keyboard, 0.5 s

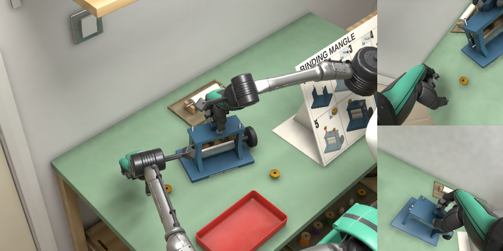R 78 1012 1037, 0 100 0, -39 0 92, 29, tips 15 25 125, 24 68 126, 6 69 125, -10 40 66, -21 39 60. L -103 1080 892, 0 100 0, 33 0 -94, 27, tips 15 -18 124, 15 -76 126, 7 -44 74, -10 -41 66, -22 -39 59. Base. Camera 1967, 0 70 71, 100 -1 0

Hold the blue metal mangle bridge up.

R> x29 thumb 0 7 0 index 0 -10 0 middle 0 -7 0 L> x1
